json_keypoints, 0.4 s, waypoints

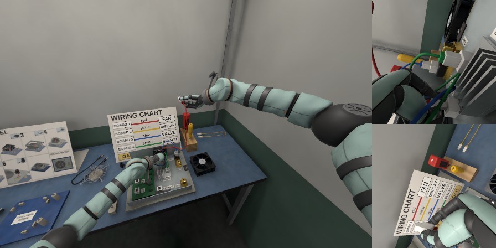R 644 37 410, 19 98 0, 42 -9 -90, 1, tips 14 28 104, 14 46 106, 6 38 53. L 608 167 51, 60 6 -80, -54 76 -35, 0, tips 6 -33 102, 14 -48 106, 6 -38 52. Base. Camera 123 2 642, 82 3 -57, 3 -100 0
{"right": {"points": [620.7, -80.5, 410.1, 639.3, 38.2, 419.3, 648.4, 36.3, 400.0], "thumb": [14.1, 28.1, 104.1], "index": [14.0, 46.2, 105.6], "middle": [5.7, 38.1, 52.8]}, "left": {"points": [536.7, 160.3, 147.0, 602.9, 174.9, 47.5, 613.8, 159.6, 54.5], "thumb": [5.6, -32.6, 102.5], "index": [14.5, -48.0, 105.5], "middle": [5.6, -37.9, 52.3]}, "base": [0.0, 0.0, 0.000]}

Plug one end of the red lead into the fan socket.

{"right": {"points": [621.0, -80.0, 409.9, 640.0, 38.6, 418.4, 648.4, 36.8, 400.3], "thumb": [17.5, 53.2, 93.0], "index": [19.0, 20.2, 91.2], "middle": [5.7, 37.6, 53.1]}, "left": {"points": [536.9, 162.0, 142.5, 602.9, 177.0, 42.8, 613.7, 161.7, 49.7], "thumb": [15.6, -55.3, 92.0], "index": [19.0, -22.2, 92.1]}, "base": [-0.2, -0.1, 0.000]}
